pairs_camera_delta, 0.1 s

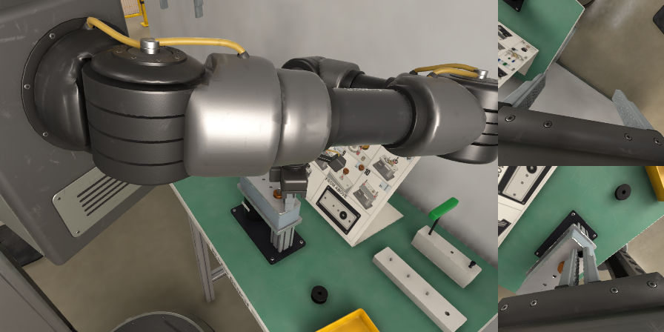R 86 79 738, 1 74 67, 1 67 -74, 9. L -178 -412 883, 0 73 68, -83 -37 41, 110. Base. Camera 1554, 0 -73 -68

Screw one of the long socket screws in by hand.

R: position x=+0 y=+0 z=+0 rotation rx=+0.0 ry=+14.7 rz=+13.6 grip=-2 | L: position x=+0 y=+0 z=+0 | base forward=+0 left=+0 turn_left=+0.0
